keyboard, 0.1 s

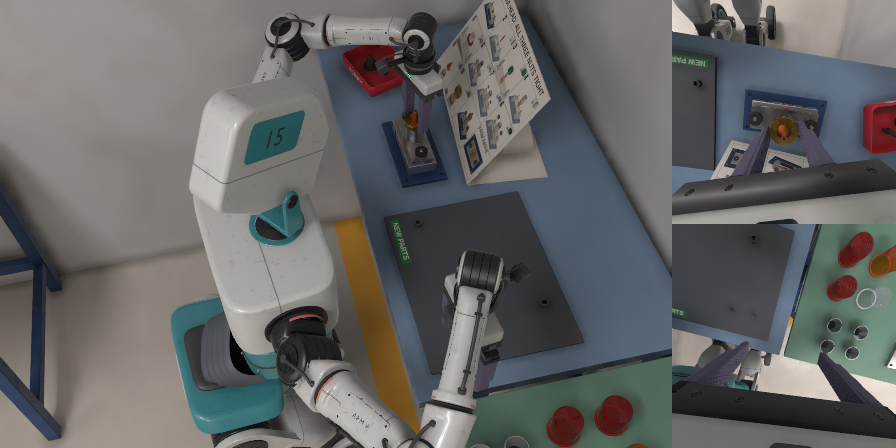R 173 1253 631, 0 100 0, 32 0 -95, 128. L 127 1321 1261, 0 100 0, -47 0 88, 50. Base. Camera 1425, -4 81 59, 100 4 0

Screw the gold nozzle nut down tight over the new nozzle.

L> z14
